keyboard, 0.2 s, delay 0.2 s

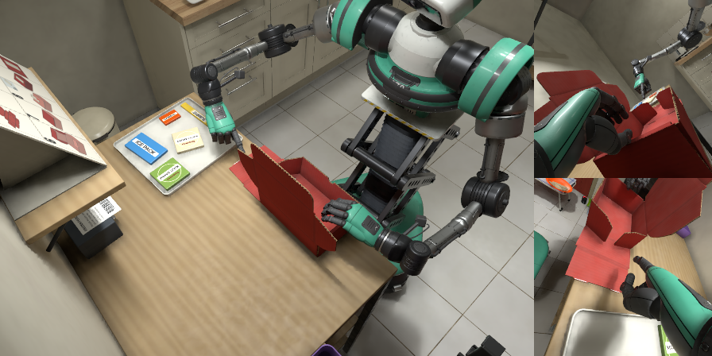R -141 906 824, 0 100 2, 42 2 -91, 0, tips 31 83 87, 27 144 97, 5 40 64, -10 38 58, -21 38 54. L 152 866 529, -60 65 47, 50 76 -41, 18, tips 15 -34 123, 21 -67 125, 4 -67 125, -12 -67 121, -27 -70 109. Base. Camera 1785, -2 80 60, 100 3 0

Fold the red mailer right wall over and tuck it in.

L> z33 thumb 1 3 -1
